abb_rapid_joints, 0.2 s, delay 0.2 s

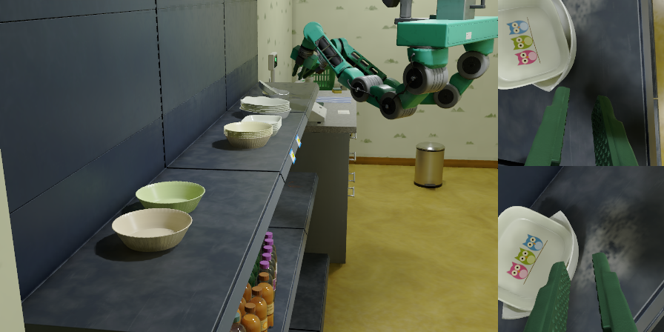R joints -13 34 40 52 149 87 -1, 760 -89 1310, 80 8 -60, -10 -96 -27, 23. L joints -15 45 46 37 142 121 72, 691 42 1326, 48 -18 -86, -88 -17 -45, 23. Torso joints 421. Base. Camera -871 2259 1694, 62 -74 -28, -77 -64 -2
T_ROB_R: MoveAbsJ [-12.6,34.4,39.6,52.4,148.9,87.4,-0.5], vmax, fine, tool0;
T_ROB_R: g_MoveTo 23.0;
T_ROB_L: MoveAbsJ [-14.7,45.2,46.1,37.0,141.8,120.6,71.6], vmax, fine, tool0;
T_ROB_L: g_MoveTo 22.7;
Set_torso [421.2];
Set_base [0.0,0.0,0.0];

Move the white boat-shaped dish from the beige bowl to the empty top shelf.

T_ROB_R: MoveAbsJ [-12.6,32.2,41.1,54.8,148.1,89.5,-1.5], vmax, fine, tool0;
T_ROB_L: MoveAbsJ [-14.7,43.6,48.9,36.6,140.6,122.6,70.5], vmax, fine, tool0;
Set_torso [424.1];
Set_base [-0.1,0.3,0.0];
